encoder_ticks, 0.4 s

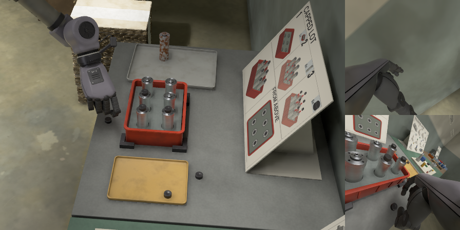R joints -45 -3 90 -59 -38 102, 122 -321 863, 0 0 -100, 53 -85 0, 16, tips 15 25 108, 23 68 110, 5 43 74, -11 40 66, -27 38 59. L joints 21 19 73 22 -58 -7, 592 425 1036, 0 0 -100, -100 0 0, 96, tips 15 12 123, 26 -105 124, 5 -106 125, -16 -106 122, -40 -102 103. Torso joints 705. Base. Camera 345 -1256 1751, -3 73 -69, 100 8 4
1541,2018,3067,1379,1617,3206,16,15,25,108,23,68,110,5,43,74,-11,40,66,-27,38,59,2290,2269,2878,2299,1385,1974,96,15,12,123,26,-105,124,5,-106,125,-16,-106,122,-40,-102,103,705,0,0,2048

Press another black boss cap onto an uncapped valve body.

1568,2025,3001,1342,1630,3270,17,15,24,109,22,68,110,5,44,74,-12,40,65,-27,38,59,2290,2269,2878,2300,1385,1973,96,15,12,123,26,-105,124,5,-106,125,-16,-106,122,-40,-102,103,705,0,0,2048
